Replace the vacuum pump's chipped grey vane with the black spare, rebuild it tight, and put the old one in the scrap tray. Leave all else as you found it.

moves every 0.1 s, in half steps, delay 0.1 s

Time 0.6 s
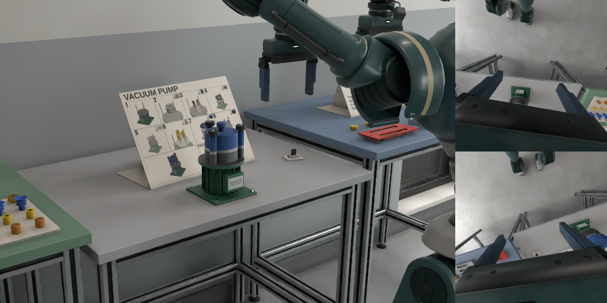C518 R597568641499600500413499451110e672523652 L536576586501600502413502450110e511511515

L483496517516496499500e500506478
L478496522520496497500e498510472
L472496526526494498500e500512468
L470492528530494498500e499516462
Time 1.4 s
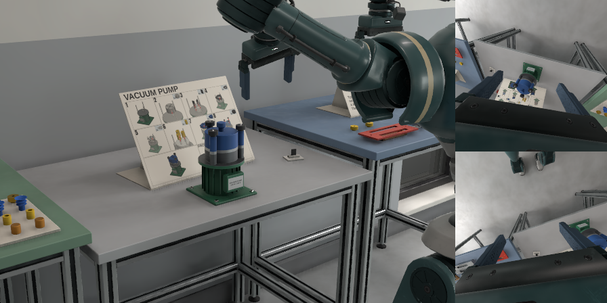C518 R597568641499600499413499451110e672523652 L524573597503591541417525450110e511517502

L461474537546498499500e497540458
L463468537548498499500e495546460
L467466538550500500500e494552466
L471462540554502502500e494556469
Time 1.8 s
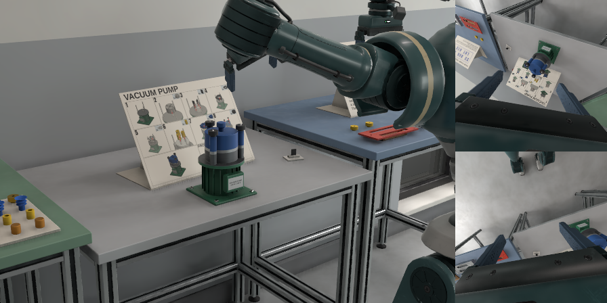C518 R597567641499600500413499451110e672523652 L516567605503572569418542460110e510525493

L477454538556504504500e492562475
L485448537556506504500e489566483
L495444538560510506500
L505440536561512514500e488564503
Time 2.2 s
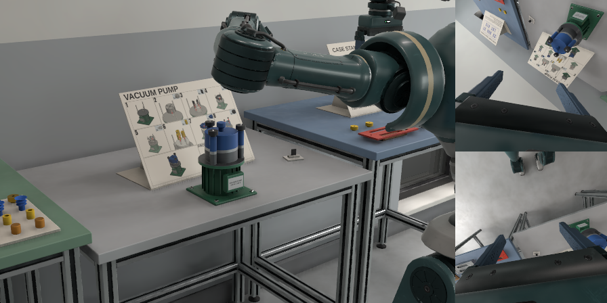C518 R597567641499600500413499451110e672523652 L512556613505538592416552483110e508539488

L518430533566514525500e485562513
L534424529569516539500e484566523
Re500498498 L553420522572518557500e483564537
L569426511569516571500e483554543
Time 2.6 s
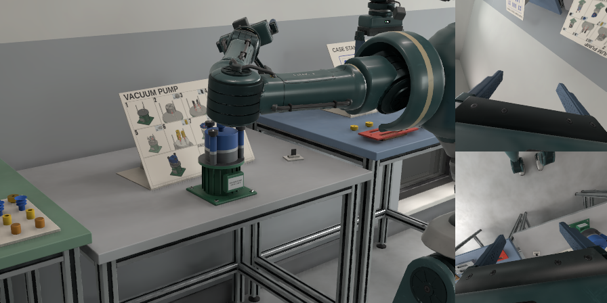C518 R597567641499600500413499451110e672523652 L518541620513491599406531516110e505553490

L578432502568512579500e485542547
L591450495566510583500e486534551
L601462487568508585500e488530555
L610476480568508585500e488520551
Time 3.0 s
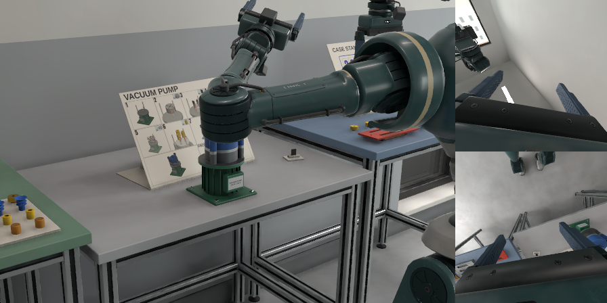C518 R597567641499600500413499451110e672522652 L536528620538459583410462522110e501563500

L614490474570508583500e490516555
L619504467572510581500e492512558
L621522463572514579500e492504558
L619540459574516580500e494502558
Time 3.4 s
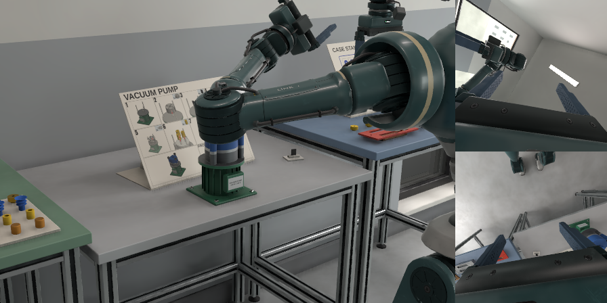C518 R597568641499600500413499451110e672522652 L560526614570455556451413492110e499567512

L609556456575520578500e496496558
L599570457575524574500e498492560
L587584458573528571500e498484558
L573596461571532569500e498480554
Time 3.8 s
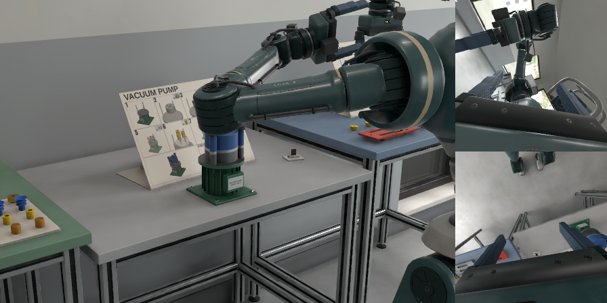C518 R597567641499600500413499451110e672522652 L584539605595480523496417445110e498566525

L555602464569536567500e500478552
L536604469565538565500e506476555
L520606477564540563500e506472551
L505606484560542562500e505468544
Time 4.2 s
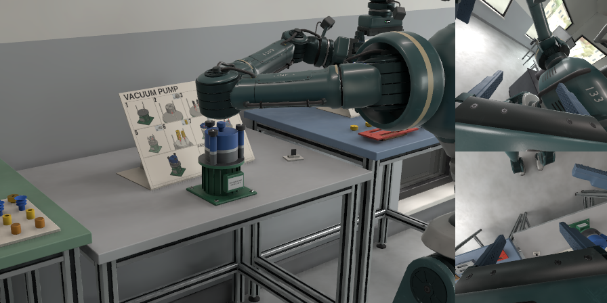C518 R597567641499600500413499451110e672522652 L594561597597524498508457410110e498562536

L488600493554542560500e511468547
L476590500548542558500e511466543
L464582505542542555500e511468539
L457572511536540553500e511470535
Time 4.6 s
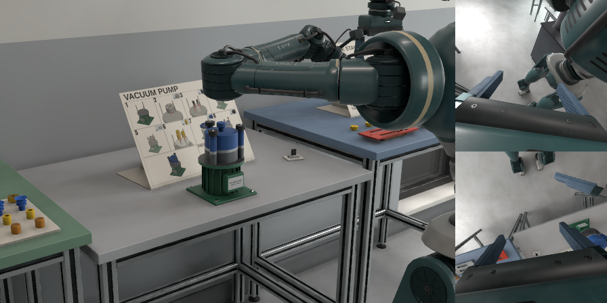C518 R597568641499600500413499451110e672522652 L591582596575565487487496401110e500555546

L453560517532538550500e512464531
L449550518531538548500e512464527
L446538520525534544500
L448530522521530542500
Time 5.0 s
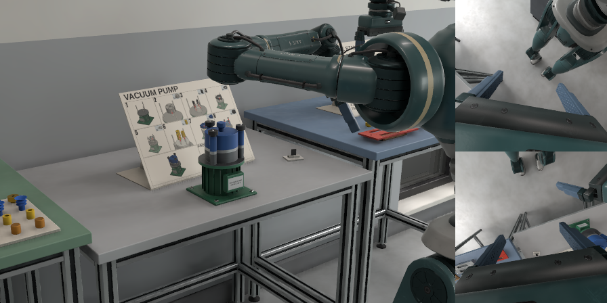C518 R597567641499600500413499451110e672523652 L581595600542590489458509409110e503549553

L452522523517528537500
L456514523516524533500
L460510521512520529500e511476515
L465506517510516525500
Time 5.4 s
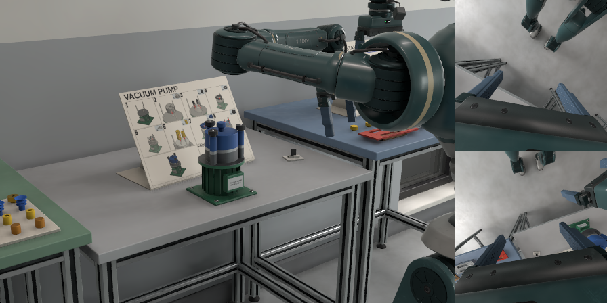C518 R597568641499600500413499451110e672522652 L571599605516599495439506421110e505545557

L473502514507514521500
L479500511505510516500
L485500507503506510500
L494500504502504506500
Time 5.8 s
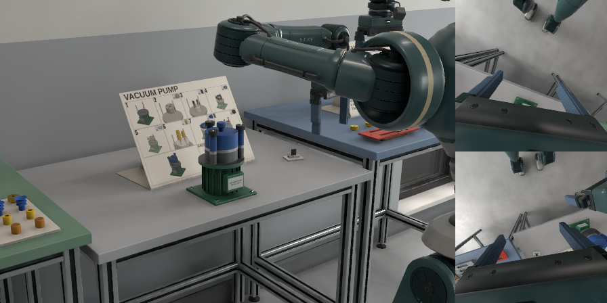C518 R597568641499600500413499451110e672522652 L565600608502600499432501427110e506541559

hold
L500500500
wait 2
B501499501
B506496507
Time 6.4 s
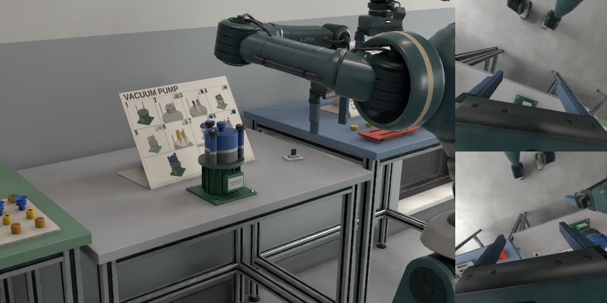C518 R597568641499600500413499451110e672522652 L564600608500600500431500428110e507541560

B515492518
B525486530
B534481540
B541477549
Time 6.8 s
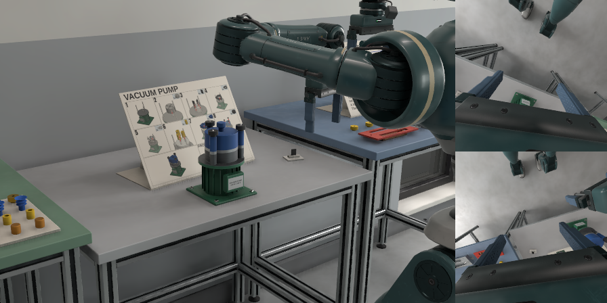C518 R591567647499600500416499446110e666522660 L560600612500600500436500423110e506541560

B548474557
B553472563
B557471567
B560469570
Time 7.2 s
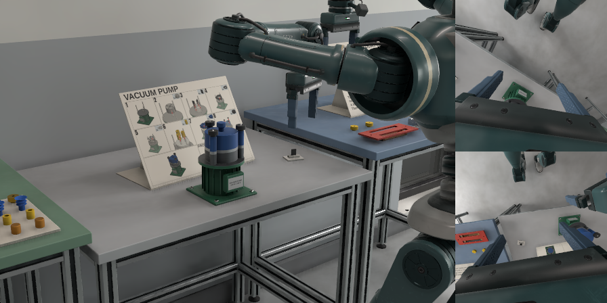C518 R572567662499600499427499432110e645522687 L548600623500600500450500413110e504541562

B560469570
B559469570
B556471567
B553472563
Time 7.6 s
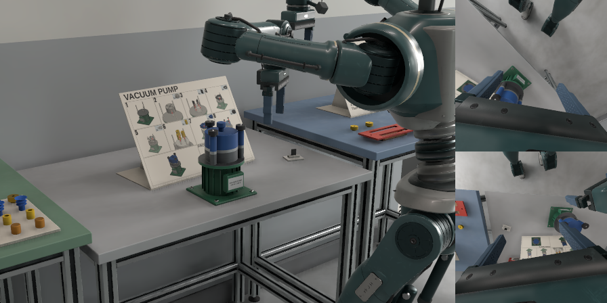C518 R546568677500600499443499418110e612522716 L531600633500600500469500405110e500541564

B547475556
B540479547
B533482539
B524486529
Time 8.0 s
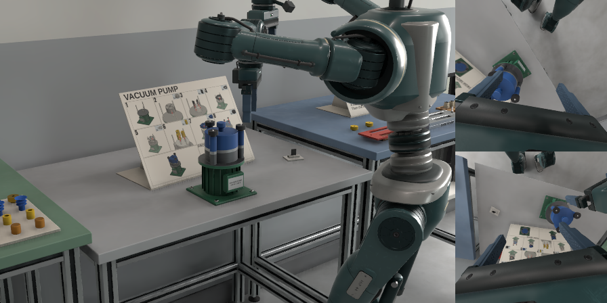C518 R524568683500600499456499410110e581522733 L516600637500600500485500401110e496541565

B514492518
B505497507
hold
hold
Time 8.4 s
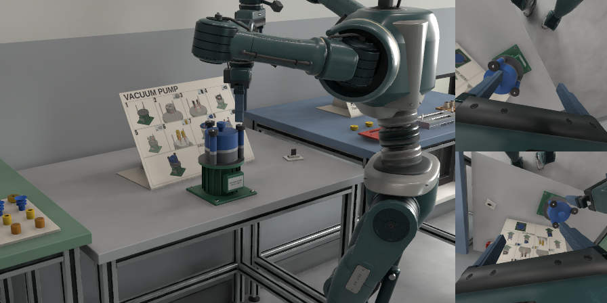C518 R518568684500600499461499408110e570522738 L512600638500600500489500401110e495541565

hold
hold
hold
hold
R508494505500514500460 L487494507500500500460
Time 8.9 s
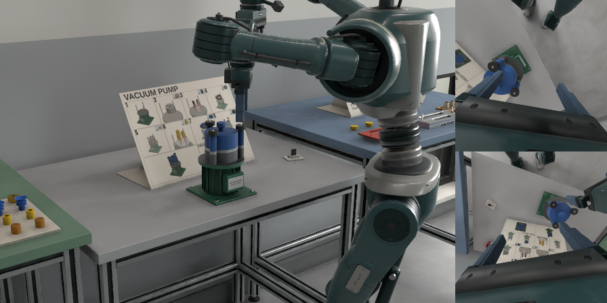C518 R518568684500600499461499408110e570522738 L512600638500600500489500401110e495541565

R515490509500526500460 L473490514500500500460
R525502516500532500460 L454504525500500500460
R534520523500534500460 L440522532500500500460
R538530527500534500460 L435530535500500500460
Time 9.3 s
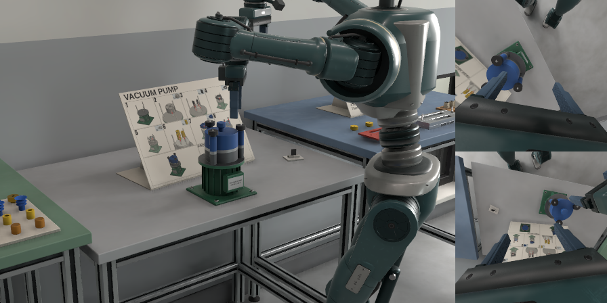C518 R521567686500600499447499415086e573522740 L506599641500600500489500401089e495541567

R538530527500532500500 L442526532500500502465
R538528523500532500500 L458520523
R540528523500534498500e538506523 L473514514
R540528525500534498500 L487506507
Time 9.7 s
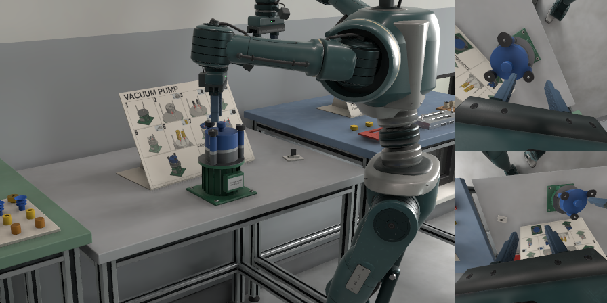C518 R529573692499600499427499431050e581524747 L494605648500600499489499401053e494545572

R538528525500534500500
R538530523500534500500 L500500500
R536532523500534500500
R533534520500532500500
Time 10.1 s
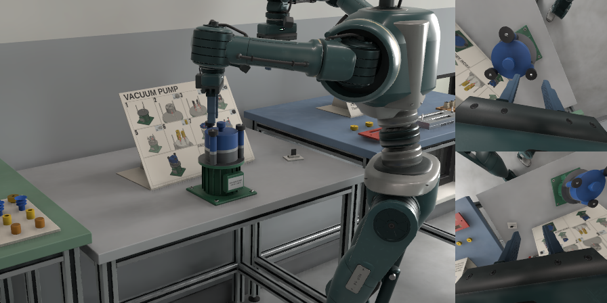C518 R538580697500600499412499452046e590527752 L493605649500600500489500401045e494545573

R529536518502532500500
R523538514500534498500
R519540511500534500500e519514509
R515544509500532500500e516510507
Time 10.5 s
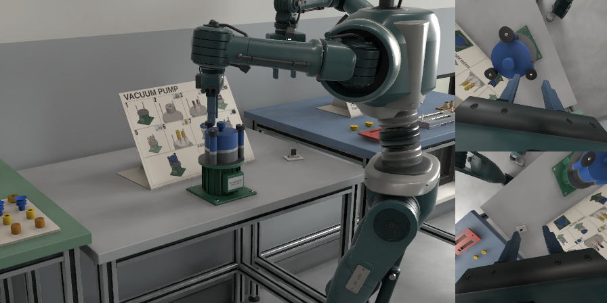C518 R544587701500600500403500476046e596531755 L493605648500600500489500401045e494545573

R510546507500532500500
R506544504500530500500
R502538502500524500500
R500522500500514500500
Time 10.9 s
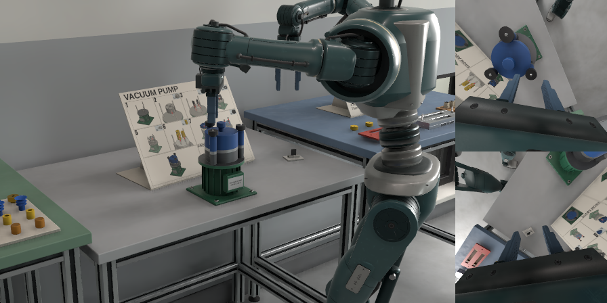C518 R546597702500600500400500499046e598534756 L493605648500600500489500401045e494545573

hold
R500500500
hold
R500500500500506500500 L500504500500502500500
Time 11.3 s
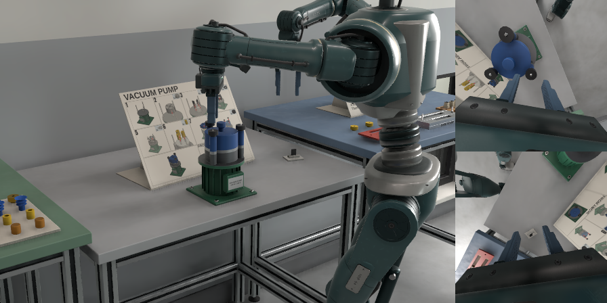C518 R546600702500600500400500506046e598535757 L493605648500600500489500401045e494545573

R500500500500538500500 L500522500500508498500
R500500500502570500500 L500542500500516498500
R500500500502588500500e500488498 L500548500500516500500
R500500500500586502500 L500540500500514502500
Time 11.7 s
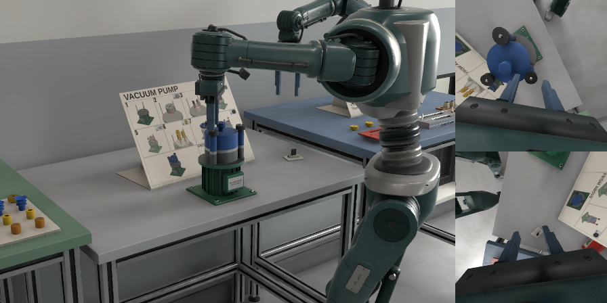C518 R546600703500600500408500539046e597535757 L493611648500600500482500402045e493548573

R500500500500554502500 L502522500502508500500
L502508500
L500502500500500500500
L498500500500500500460
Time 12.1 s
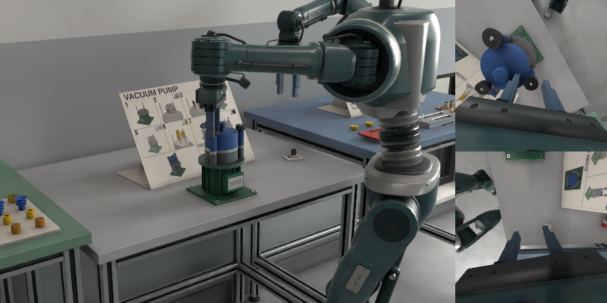C518 R546600703500600500426500567046e598533756 L493615649500600500477501403045e493550573

L500498500500500500460
L500498500500500500460
L500500500
hold
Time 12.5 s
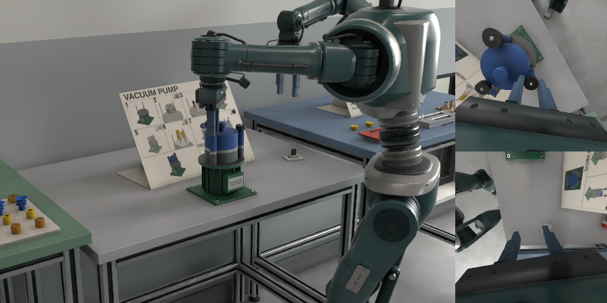C518 R546600703500600500425500566046e598533756 L493615648500600500477500403027e493550573

hold
L500500500500492500500
L500500500500454500500e500494500
L500500500500412500500
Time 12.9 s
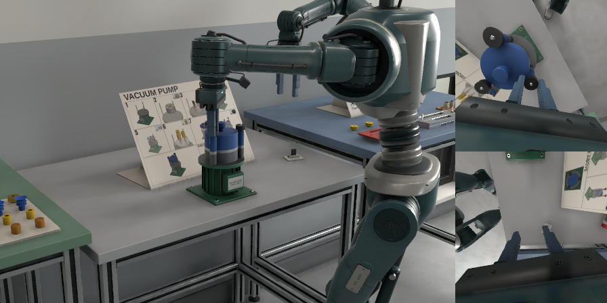C518 R546600703500600500425500566046e598533756 L493615648500600500483500402027e493550573

L500500500500392500500
L500500500500390500500
L500500500500388500500e500494500
L500500500500386500500
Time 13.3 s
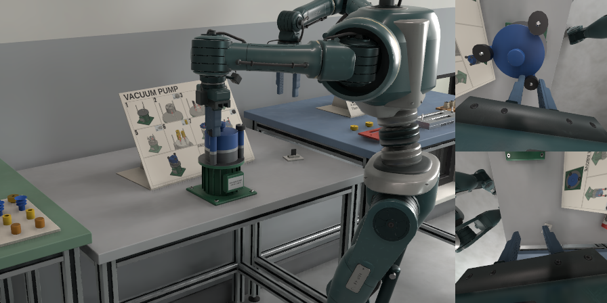C518 R546600703500600500425500566046e598533756 L493615648500600500557500418027e493550574

L500500500500388500500
L500500500500388500500e502492504
L500500500500386500500
L500500500500396500500
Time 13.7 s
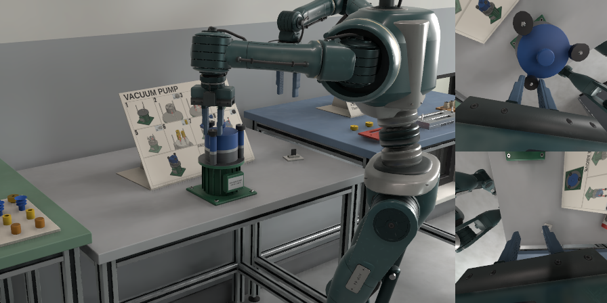C518 R546600702500600500425500566046e598533756 L493615648500600500599500487027e493548574

L500500500500434502500
hold
L500500500500496500500
hold
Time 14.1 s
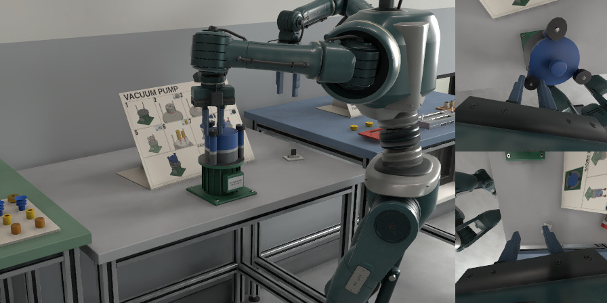C518 R546600703500600500425500566046e598534756 L493615648501600500596499527027e493548574

hold
L500500500500500500510
hold
hold
hold
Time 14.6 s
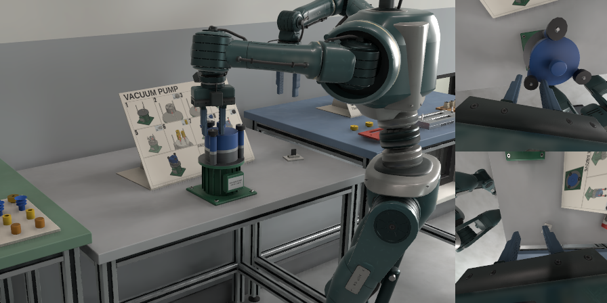C518 R546600703500600500425500566046e598534756 L493615648501600500596499527037e493548574

L498500502
L491500511
L482498523
L478498522
L475500514
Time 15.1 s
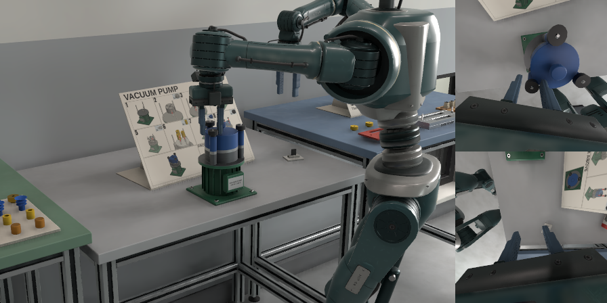C518 R546600702500600500425500566046e598534756 L491615651501600500596499527037e493548576

L468500502
L463500489500500502500
L470500478
L482500475
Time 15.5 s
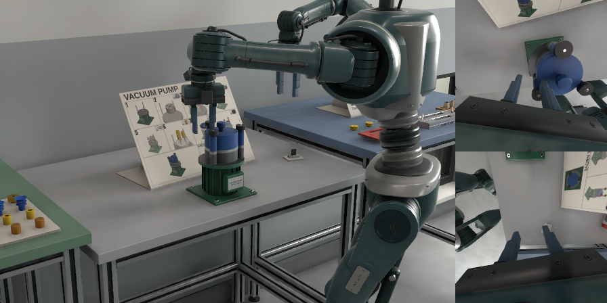C518 R546600703500600500425500566046e598534756 L485615652501600500596499527037e493549578

L494500469
L507500464
L513500465
L516500467
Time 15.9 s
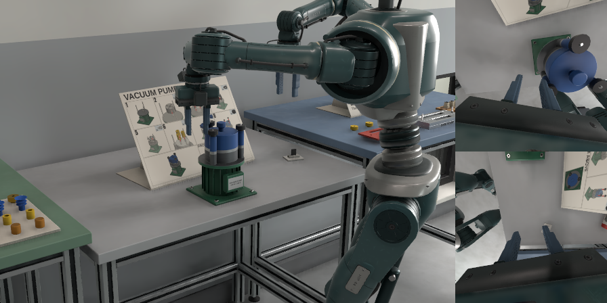C518 R546600703500600500425500566046e598534756 L482615647499600501596500527036e493549573

L520500475
L527500484
L536500495
L542500507
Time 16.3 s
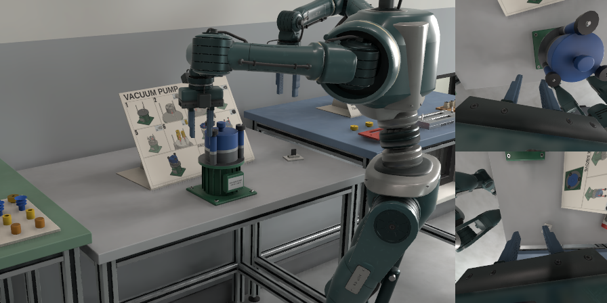C518 R546600702500600500425500566046e598534756 L486615641499600500596501527036e494548567

L531500516
L520500526
L506500532
L494500534
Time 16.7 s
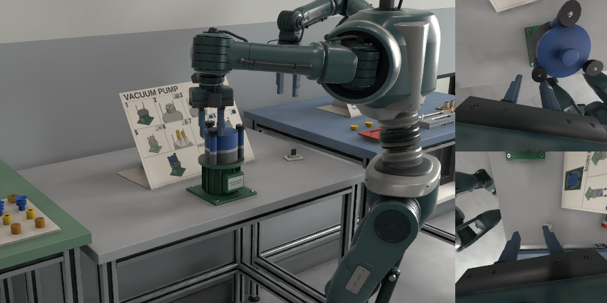C518 R546600702500600500425500566046e598534756 L492615644500600500596500527037e494548570

L490500533
L488500531
L482500525
L477500514
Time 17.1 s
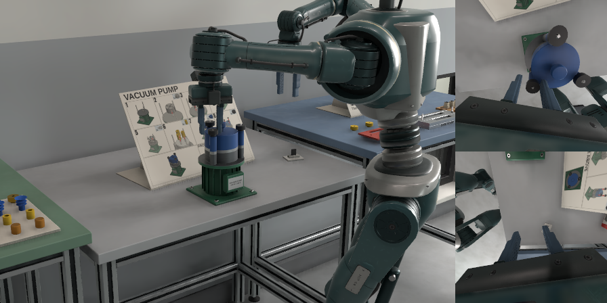C518 R546600703500600500425500566046e598534756 L491615651500600500596500527037e493549576

L470500502
L465500489
L469500480
L480502474
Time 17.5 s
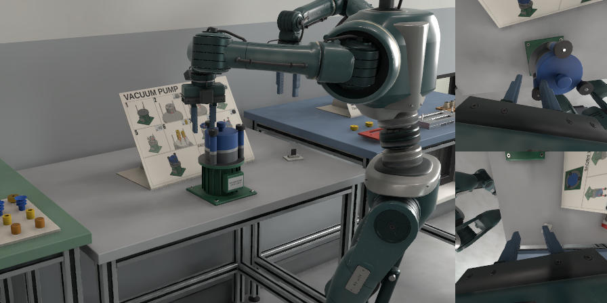C518 R546600703500600500425500566046e598534756 L485615652500600500596500527037e493549578

L494502468
L507502464e502490468
L515502465
L516502467
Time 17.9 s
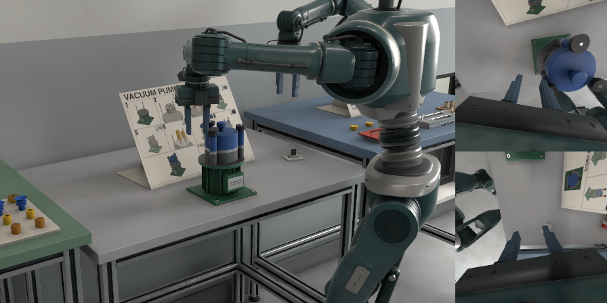C518 R546600702500600500425500566046e598534756 L483614647500600501596500527036e493548573

L522502474
L527502484
L536502497
L542502507
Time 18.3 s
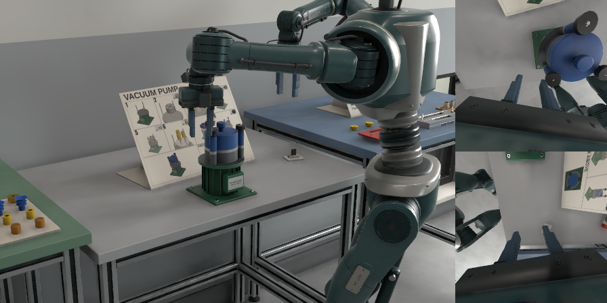C518 R546600702500600500425500566046e598534756 L486614641499600500596501527036e494548567

L533502516
L520502526
L506502532
L496500534
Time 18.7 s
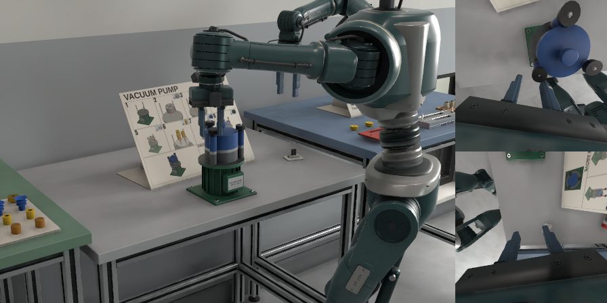C518 R547600702500600500425500566046e598534756 L492614644500600500596500527037e494548570

L490500533
L488500533
L482500525
L477500516
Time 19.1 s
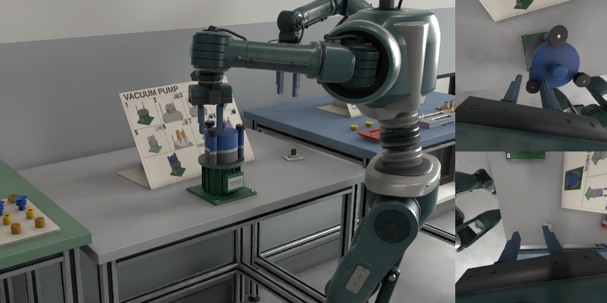C518 R546600703500600500425500566046e598534756 L491615651500600500596500527037e493548576

L470500502
L465500489
L469500480
L482500475
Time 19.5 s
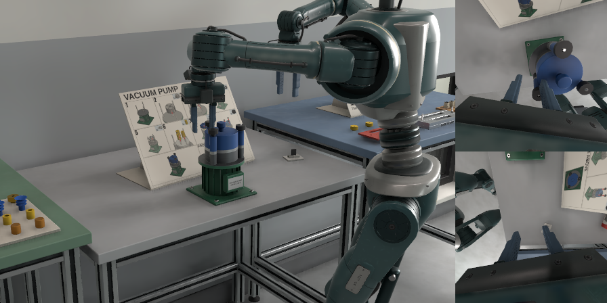C518 R546600703500600500425500566046e598534756 L485614652500600500596500527037e493549578

L496502470
L506502466
L515502465
L516502467
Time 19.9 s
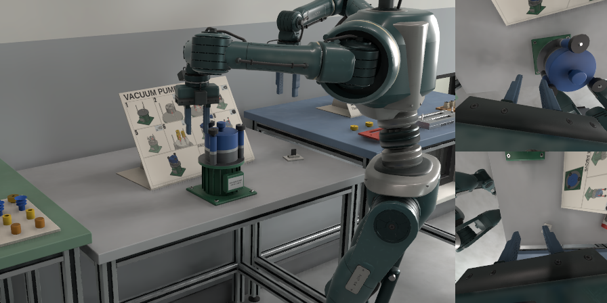C518 R546600703500600500425500566046e598534756 L482614647499600501596500527036e493549573

L520500475
L527500484
L534500496
L537500509
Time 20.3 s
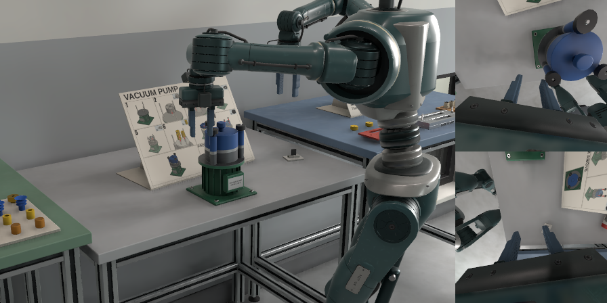C518 R546600702500600500425500566046e598534756 L486614641500600500596500527036e494548567

L529500516
L518500521
L507500517
hold
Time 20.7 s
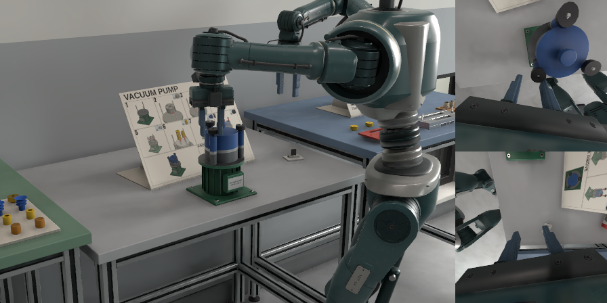C518 R546600703500600500425500566046e598534756 L492614644500600500596500527037e494548569

hold
hold
hold
L501500514
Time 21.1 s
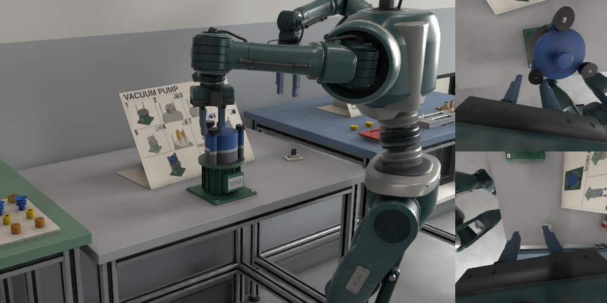C518 R546600703500600500425500566046e598534756 L492614645500600500596500527037e494548570

L504502526500500500463
L504502522
hold
hold
